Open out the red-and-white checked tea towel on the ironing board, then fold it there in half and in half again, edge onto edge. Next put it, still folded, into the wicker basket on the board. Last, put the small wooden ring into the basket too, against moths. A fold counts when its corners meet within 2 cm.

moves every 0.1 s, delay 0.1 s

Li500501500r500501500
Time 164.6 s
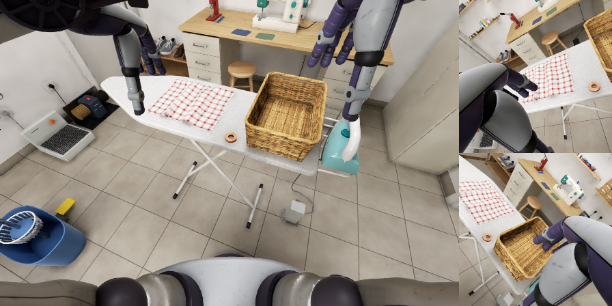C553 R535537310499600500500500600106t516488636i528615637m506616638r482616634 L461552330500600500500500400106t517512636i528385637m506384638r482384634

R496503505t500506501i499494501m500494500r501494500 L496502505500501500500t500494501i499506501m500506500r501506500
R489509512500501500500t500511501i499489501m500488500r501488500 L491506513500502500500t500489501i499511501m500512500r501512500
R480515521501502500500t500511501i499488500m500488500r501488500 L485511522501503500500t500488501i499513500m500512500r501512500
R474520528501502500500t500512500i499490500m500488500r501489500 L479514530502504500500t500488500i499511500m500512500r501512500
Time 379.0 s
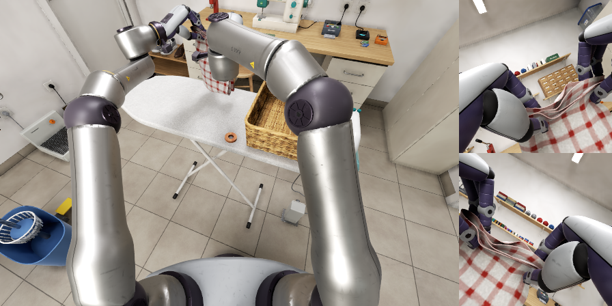C553 R499570428507560579512420559000t518542638i523560639m505557640r488553634 L475570438562559552467580450000t518460638i523443639m506445638r488446634

hold
hold
hold
hold
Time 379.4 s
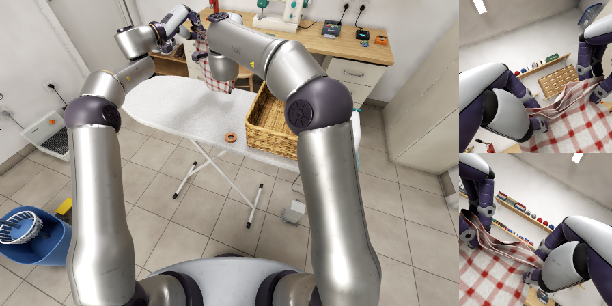C553 R499570428507560579512420559000t518542638i523560639m506557640r488553634 L475570438562559552467580450000t518460638i523443639m505445638r488446634

hold
hold
R498508494501500500500 L497509495
R495517488 L495518489
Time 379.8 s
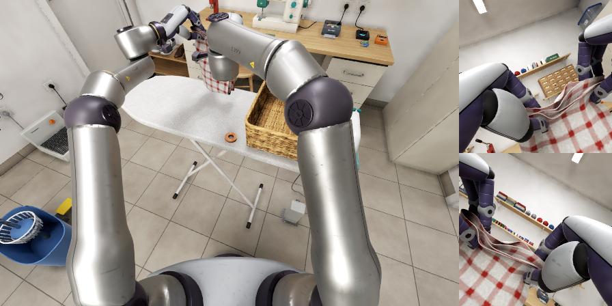C553 R499571427507560580513420559000t518542638i523560639m506557640r488553634 L474571437562559552467580450000t518460638i523443639m506445638r488446634

R493522484501500499500 L493522485501500499500
R494524483 L494524483
R492522481501500500500 L493523481501500500500
R492520480 L492521479
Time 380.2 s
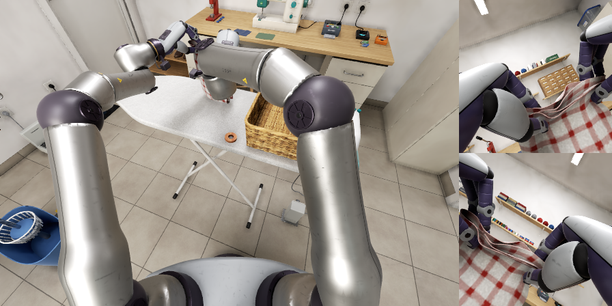C553 R496581420508559581512419558000t518542638i523560639m505557640r488553634 L471581430563557553468581451000t518460638i523443639m506445638r488446634

R492519478501500500500 L491519478501500500500
R492519477 L492519478
R491519477501501499500 L491519477501501500500
R491519478501501499500 L491519477501501500500
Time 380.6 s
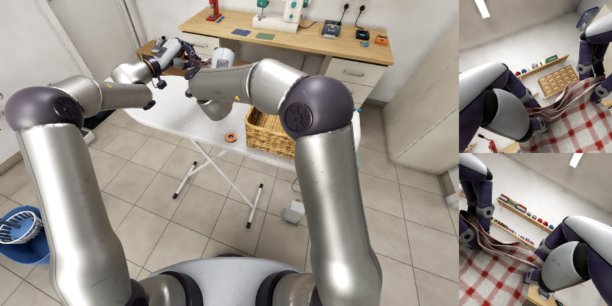C553 R492589410508557582512418556000t518542638i523560639m505557640r488553634 L467589420563556554468582452000t518460638i523443639m506445638r488446634

R490519478502500500500 L492519478501500499500
R492520478502500500500 L492519478501500499500
R491520478 L491520479501501499500
R492520479501500499500 L492520479501501500500
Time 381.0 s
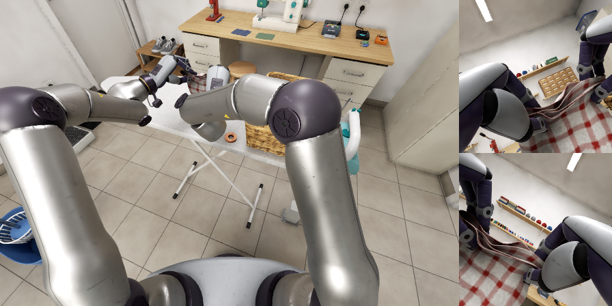C553 R488597401508555583511417554000t518542638i523560639m506557640r488553634 L464597410564553556470584454000t518460638i523443639m506445638r488446634

R491521479502500500500 L492522479501501500500
R492521480502501500500 L493522480501501499500
R492522480 L492522481501501499500
R493522480501500499500 L493522480501500499500
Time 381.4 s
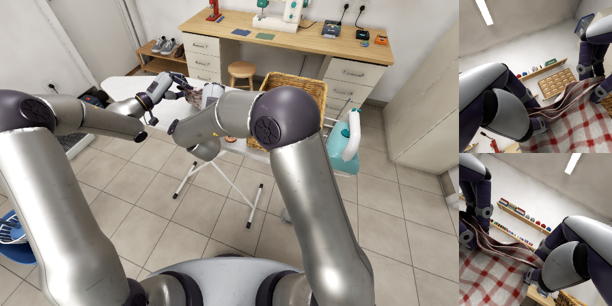C553 R485606392509553584511415552000t518542638i523560639m505557640r488553634 L460606401565552556471585456000t518460638i523443639m506445638r488446634

R492523481502500499500 L492523481501500499500
R492523481502500500500 L493523482502501499500
R492524481502500500500 L493524482502501499500
R493524482503500499500 L494524482502501499500
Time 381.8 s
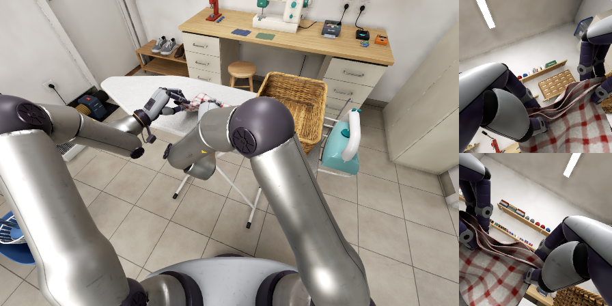C553 R481616383509550586511414549000t518542638i523560639m505557640r488553634 L457616393565549558472586458000t518460638i523443639m505445638r488446634

R493524483 L493524483502501499500
R493524482502500500500 L493525482502500499500
R493523481503500500500 L493524481502500498500
R493523481503500499500 L493523482502500498500
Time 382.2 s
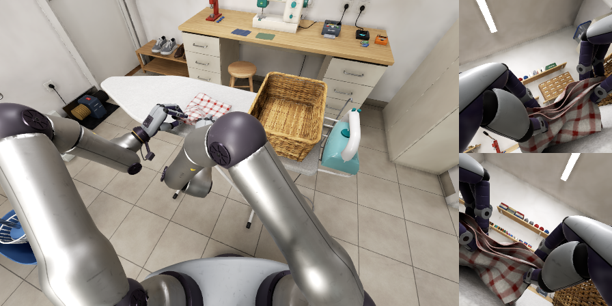C553 R478626375509547588510412546000t518542638i523560639m505557640r488553634 L454626385566546560474588461000t518460638i523443639m506445638r488446634

R493521483503500499500 L493521483502500498500
R494517485 L494517485
R497510491501500500500 L497510492
R499503497 L499503498
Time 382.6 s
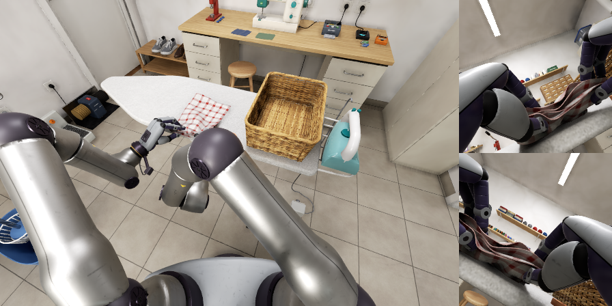C553 R476633369509544589509410543000t518542638i523560639m505557640r488553634 L451633379567543561476590463000t518460638i523443639m505445638r488446634

hold
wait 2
L500500500t503461481i498524489m500510494r500499500
Lt501481491i499507496m500498497r499491500
Lt499502498i501490499m500487499r499484500
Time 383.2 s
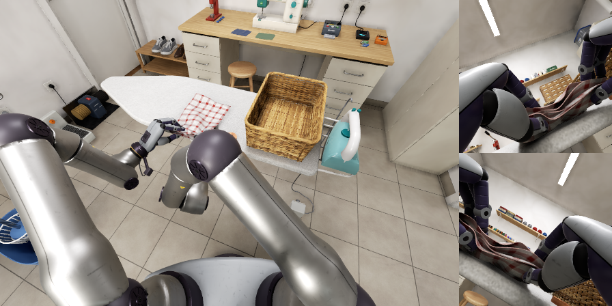C553 R476633369509544589509410543000t518542638i523560639m506557640r488553634 L451633379567543560476590463000t518460638i523443639m506444638r488445634

Lt499510499i501485499m500484500r499487500
Lt499513501i501485499m500486501r499491499
Lt499509501i501492500m500494501r499494499
Lt500503500i500498500m500499500
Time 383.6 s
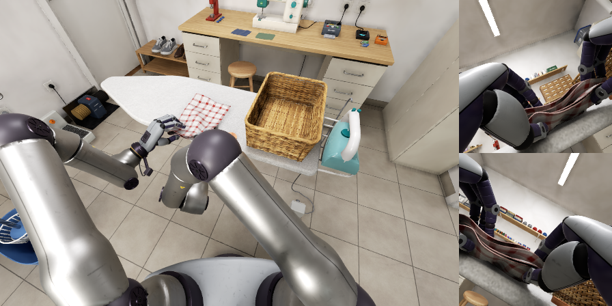C553 R476633369509544589509410543000t518542638i523560639m505557640r488553634 L451633379567543560476590463026t517469637i524427638m505427638r486430634

Li500501500r500498500
hold
hold
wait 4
L496500496
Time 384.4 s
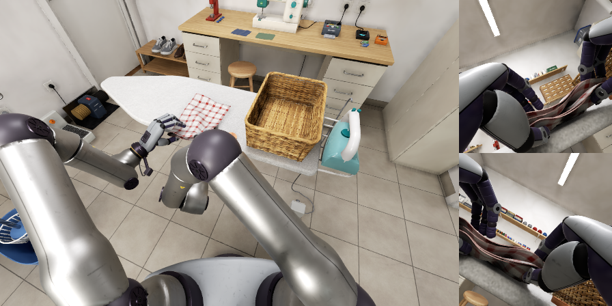C553 R476633369509544589509410543000t518542638i523560639m505557640r488553634 L451633379567543560476590463027t517470636i524427638m505427638r486426633

L490500490
L485500485
L484500484
L483499484500501500500
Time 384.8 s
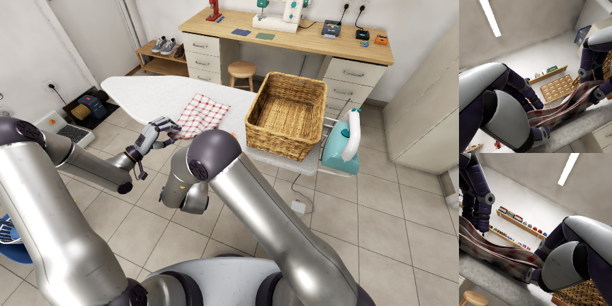C553 R476633369509544589509410543000t518542638i523560639m506557640r488553634 L446633373567543561476590463027t517470636i524427638m506427638r486426633

L483498484
L486491488498503502500
L492482494496506505500
L496477500494508507500
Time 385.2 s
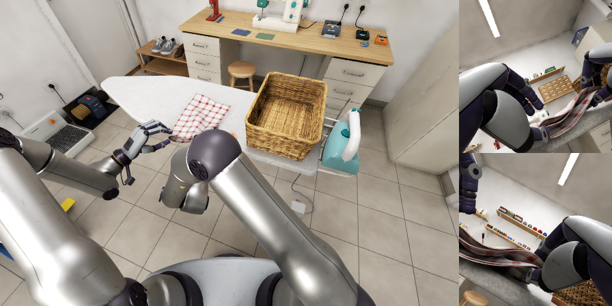C553 R476633369509544589509410543000t518542638i523560639m505557640r488553634 L440630368568547556471588462027t517470636i524427638m505427638r486427633

L498475503493508508500
L501475504493506509500
L503476505494505510500
L508480512494504510500
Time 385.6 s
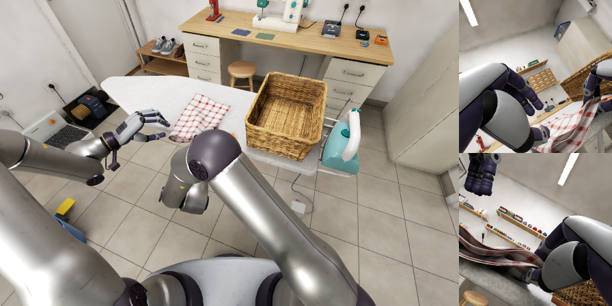C553 R476633369509544589509410543000t518542638i523560639m505557640r488553634 L440620369566561544455578457027t517470636i524427638m506427638r486427633

L515486521494503511500
L522490528494501512500
L525492532495500512500
L526492534495498512500
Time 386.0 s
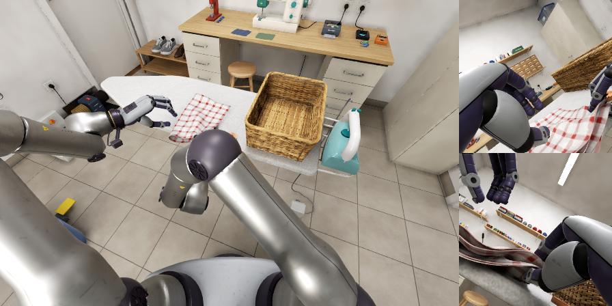C553 R476633369509544589509410543000t518542638i523560639m506557640r488553634 L448616380555576535441565452027t517470636i524427638m505427638r486427633

L527493534495497511500
L527493533495495510500
L528494534496494509500
L527497533496494508500
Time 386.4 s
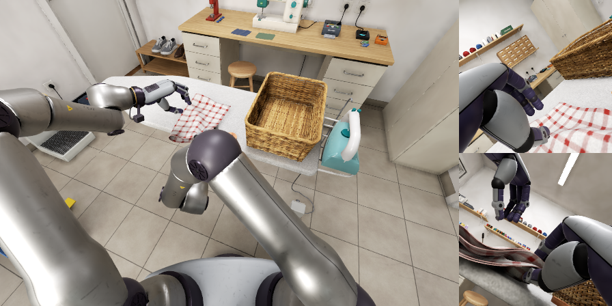C553 R476633369509544589509410543000t518542638i523560639m506557640r488553634 L459613395540586532435551443027t517470636i524427638m505427638r486427633

L527503532495496507500
L526508529495498505500
L526512527495499504500
L527514526495500504500
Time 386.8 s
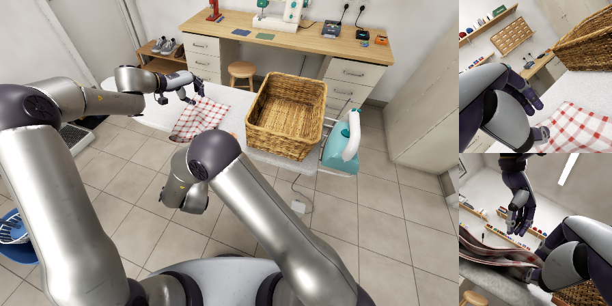C553 R476633369509544589509410543000t518542638i523560639m506557640r488553634 L470616407531591526434540437027t517470636i524427638m505427638r486427633

L527515525495499504500
L527515525496498504500
L527514525498497504500
L524513522499497504500
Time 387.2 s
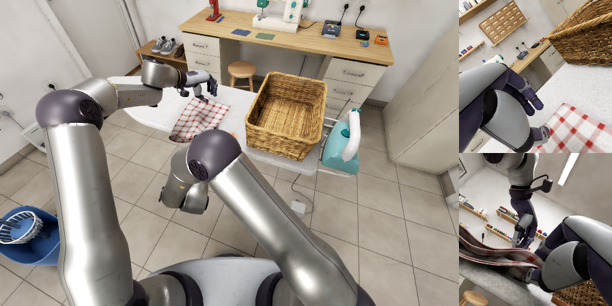C553 R476633369509544589509410543000t518542638i523560639m506557640r488553634 L482623417524595520433532433027t517470636i524427638m505427638r486427633

L520511519500496503500
L513507513500497502500
L506503506
hold
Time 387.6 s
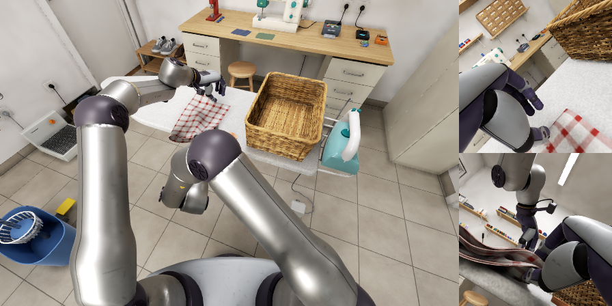C553 R476633369509544589509410543000t518542638i523560639m505557640r488553634 L487626423520596520434529430027t517470636i524427638m506427638r486427633

hold
L500499500
hold
L500502500t500496500i500504500m500505500r500504500
L500509500
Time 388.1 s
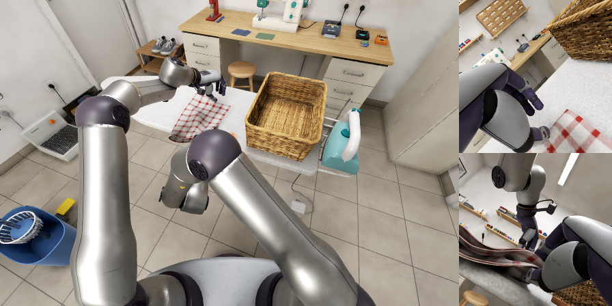C553 R476633369509544589509410543000t518542638i523560639m506557640r488553634 L487626423520596521434529431027t517470636i524427638m506427638r486427633

L500515501i500504500m500505500r500504500
L500517501t500497500i500504500m500503500r500504500
L500516501t499497500m500502500
L500516501t499497500
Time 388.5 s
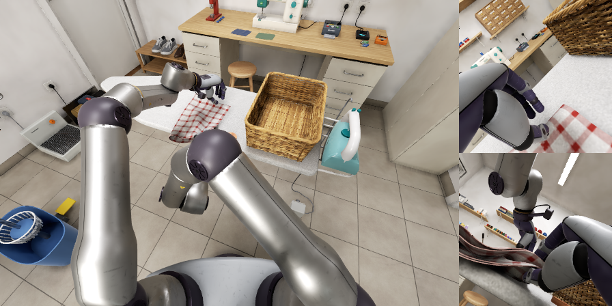C553 R476633369509544589509410543000t518542638i523560639m505557640r488553634 L487632423520596521434529431016t517465636i524433638m505433638r487432633

L500512501t500496499i500503499m500502499
L500506500t500500501i500501500m500501500
Lt500496499i500502499r500504500
Lt501489497i500506498m500503499r501506500
